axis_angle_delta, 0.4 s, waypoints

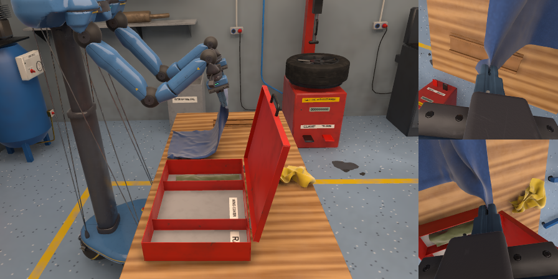R 643 -175 300, 29 0 -96, 96 0 29, 2. L 645 161 300, 29 0 -96, -96 0 -29, 2. Base. Camera 631 -1588 834, -4 89 -45, 100 3 -4

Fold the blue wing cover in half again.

right position: 0.1 0.0 1.6; rotation: -0.56 -0.41 0.72 0.1; gripper: 0.3
left position: 0.0 -0.1 1.6; gripper: 0.4
base: 0.0 0.0 0.0
